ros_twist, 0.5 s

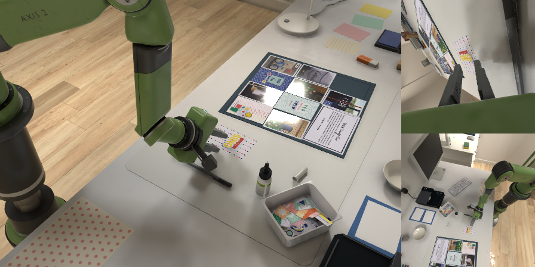R 321 322 31, 17 73 -67, -15 -65 -75, 26. Camera 649 -240 683, -41 60 -69, 83 56 0

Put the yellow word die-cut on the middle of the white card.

twist: {linear: {x: -0.011, y: -0.052, z: 0.101}, angular: {x: -0.01, y: 0.01, z: 0.00}}
gripper: {position: 0.052}
